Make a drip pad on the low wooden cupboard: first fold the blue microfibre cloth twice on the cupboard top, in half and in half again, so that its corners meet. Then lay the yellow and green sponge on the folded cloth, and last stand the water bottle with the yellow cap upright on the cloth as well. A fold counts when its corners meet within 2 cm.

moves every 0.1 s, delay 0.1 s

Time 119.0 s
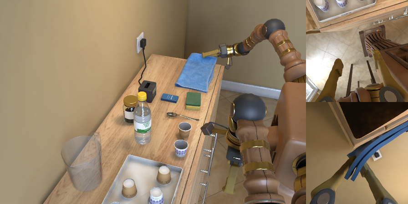C537 R565688608404528511474441423005e631622546 L546650371500600500533500594080e555626302

R500493495521500493500e485487492
R500492495521500493500e483487491
R499493494522500492500
R499493494522500492500
R500493493522500492500
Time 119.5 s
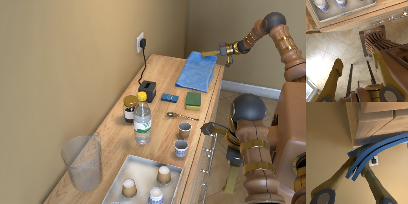C537 R564685606408533520470468410005e628613542 L546650371500600500533500594080e555626302

R500493493521500493500
R499493493521500493500
R499494493520499493500
R499494492520499493500e482495491
R499495492520499493500e480495491
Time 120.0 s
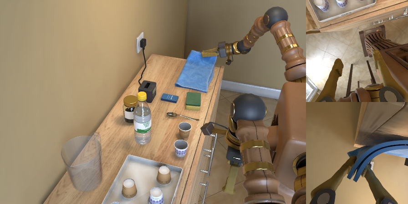C537 R563683604411534530468500405005e626607537 L546650371500600500533500594080e555626302

R499495491520499493500e480496490
R499495491520499493500e480496491
R499495490520499493500e479497490
R498495489520498493500
R497496488519498493500
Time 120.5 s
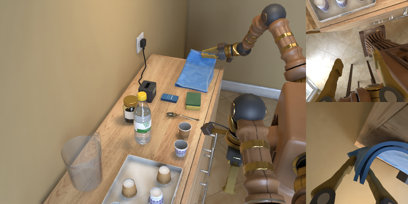C537 R562681600414533539472532410005e621602532 L546650371500600500533500594080e555626302

R497496488518498493500
R497496488517498493500
R497497487516498494500
R497497486515498494500
R497497485514497494500
